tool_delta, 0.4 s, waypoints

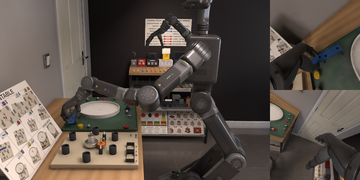R 149 171 1712, 0 100 0, -97 0 24, 96, tips 15 -12 123, 21 106 124, 4 106 125, -13 107 122, -28 104 102. L -320 483 1096, 0 100 0, 100 0 6, 23, tips 15 -27 125, 24 -64 126, 7 -65 125, -10 -42 56, -22 -42 51. Base. Camera 524, 0 28 96, 100 -1 0

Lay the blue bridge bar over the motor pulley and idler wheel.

R500500500 L479524444500503501485t502477493i498513496m499510496r500500500l501501501
